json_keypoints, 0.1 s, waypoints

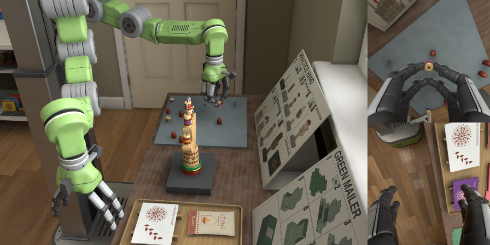R 200 -564 135, 0 1 -100, 98 -20 -1, 126, tips 18 -74 147, 18 74 147, -18 74 147, -18 -74 147. L 451 63 91, 0 0 -100, -58 -81 0, 12, tips 18 14 146, 18 -14 147, -18 -6 145, -18 6 145. Base. Camera 533 -1164 771, -14 84 -53, 99 13 -5
{"right": {"points": [200.9, -565.2, 254.6, 129.0, -549.2, 135.0, 272.0, -578.7, 134.2], "thumb": [18.4, -73.8, 146.7], "index": [18.4, 73.7, 146.7], "middle": [-18.4, 73.7, 146.7], "ring": [-18.4, -73.7, 146.7]}, "left": {"points": [450.3, 63.5, 210.7, 441.2, 50.3, 90.7, 459.8, 76.4, 90.7], "thumb": [18.5, 14.1, 146.3], "index": [18.4, -13.9, 146.6], "middle": [-18.4, -5.8, 145.4], "ring": [-18.4, 5.6, 145.4]}, "base": [0.0, 0.0, 0.000]}

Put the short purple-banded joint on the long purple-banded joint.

{"right": {"points": [200.0, -564.9, 254.8, 127.9, -550.2, 135.2, 271.4, -577.4, 134.5], "index": [18.4, 73.6, 146.7], "middle": [-18.4, 73.6, 146.7]}, "left": {"points": [447.9, 38.4, 237.1, 443.6, 29.2, 117.1, 452.5, 47.5, 117.1], "thumb": [18.5, 4.8, 142.3], "index": [18.4, -0.9, 141.8], "middle": [-18.4, 4.0, 140.8], "ring": [-18.4, -4.2, 140.9]}}
